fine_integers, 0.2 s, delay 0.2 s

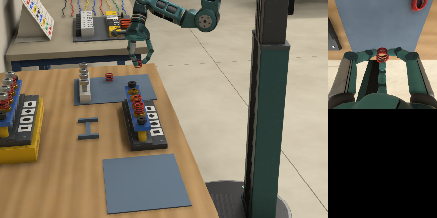R 403 -13 957, 0 0 -100, -36 -93 0, 29, tips 0 -23 151, 19 11 151, -20 11 151. Base. Camera 270 2016 1627, 1 -92 -40, -100 -1 -1
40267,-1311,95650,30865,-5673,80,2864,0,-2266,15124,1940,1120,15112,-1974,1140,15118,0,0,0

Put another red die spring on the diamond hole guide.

40087,7647,100310,30860,-5665,-14,1411,0,-1645,14853,1213,720,14738,-1230,730,14741,-12,0,-3
